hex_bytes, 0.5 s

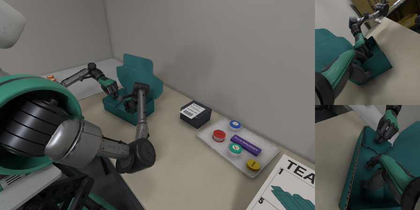R -156 559 739, 1 100 1, -61 0 79, 42, tips 15 17 124, 24 75 125, 6 74 125, -10 41 61, -21 40 55. L -278 525 842, 32 92 -23, -73 39 56, 14, tips 15 -36 122, 23 -65 124, 6 -65 124, -10 -41 64, -21 -39 58. Base. Camera 576, -1 57 82, 100 2 0

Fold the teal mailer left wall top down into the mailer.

800800800800800800BB98037F080280080080080080680080180D7ED7F87FD7EA8018348755A27F17EBFFF7F384683F8077EA81B8047ED8177FE7D57D37FF7FF7D8800800800
